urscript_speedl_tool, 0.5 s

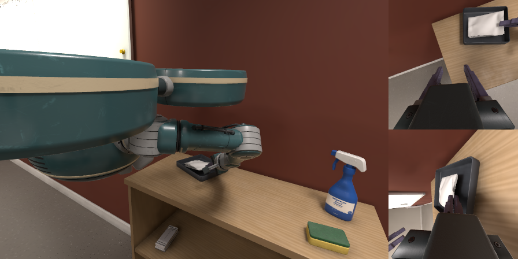R 80 419 855, -30 54 79, 35 83 -44, 2. L -200 308 894, 33 89 32, 69 0 -73, 53. Camera 459, 1 27 96, 100 -3 0

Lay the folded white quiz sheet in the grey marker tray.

speedl(in_tool([0.002, -0.007, -0.010, 0.00, 0.00, 0.00]), a=5) # right
rq_move(184) # right
speedl(in_tool([0.000, 0.000, 0.000, 0.00, 0.00, 0.00]), a=5) # left
rq_move(85) # left
